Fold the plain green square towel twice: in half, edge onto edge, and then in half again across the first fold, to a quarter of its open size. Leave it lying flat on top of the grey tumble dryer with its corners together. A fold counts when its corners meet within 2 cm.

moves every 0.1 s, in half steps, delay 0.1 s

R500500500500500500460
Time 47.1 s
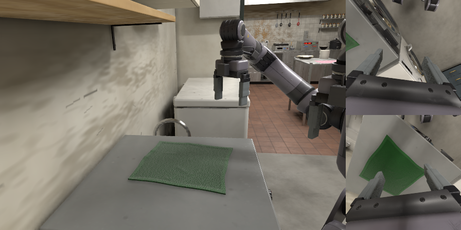C518 R542555446500600501557500418094e584527498 L579557364499600500557501418094e644519336

R492504499498510502460
R481510495499526504460
R469518492497544505500
R458524490493556507500
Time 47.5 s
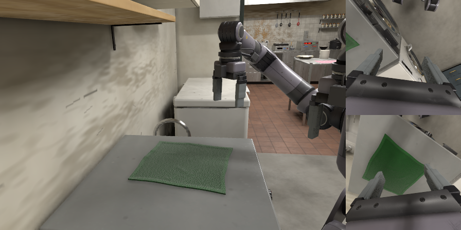C518 R538557445498600500541501409064e584526497 L580557364499600500557501418094e644519336

R454526489491564507479
R454526487489566508500
R452526487489566508500
R450526489489564506500
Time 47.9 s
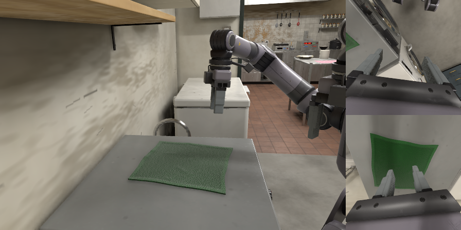C518 R528563442491599495493494400043e583525495 L580557364499600500557501418094e644519336

R450526487486564504500
R450524487484564504500
R448524487484564504500
R445524486484564504500
